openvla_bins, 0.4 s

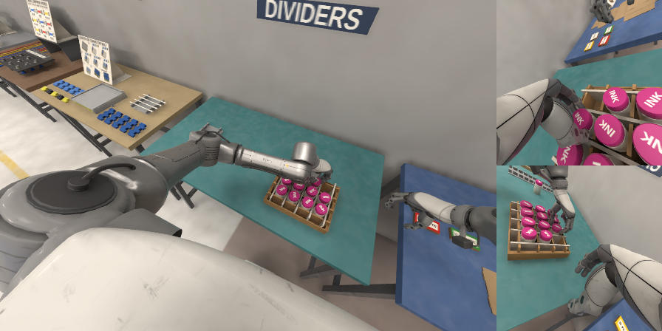R 519 172 570, 0 59 81, -26 -78 57, 55, tips 13 15 134, 26 86 136, 7 87 135, -11 43 71. L 307 71 748, 2 60 80, -97 22 -14, 38, tips 14 -23 134, 26 -77 135, 7 -78 135, -11 -47 60. Base. Camera 734, 0 -59 -80

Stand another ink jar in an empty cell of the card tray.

128 128 128 128 128 128 136 128 128 128 128 128 128 128 128 128 128 128 128 128 128 128 128 128 128 99 127 146 132 129 119 130 128 119 130 128 128 128 128 128 128
